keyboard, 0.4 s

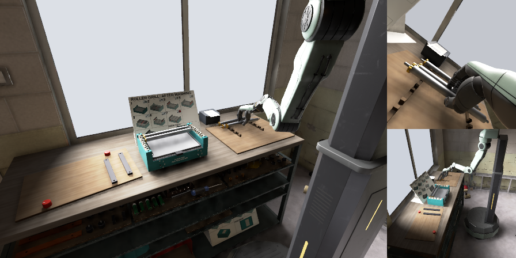R 329 579 1274, -11 97 22, -43 -24 87, 16, tips 19 37 148, 31 72 150, 8 72 150, -14 51 68. Base. Camera 633, 0 44 90, 100 1 0

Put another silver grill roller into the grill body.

> r3 x15
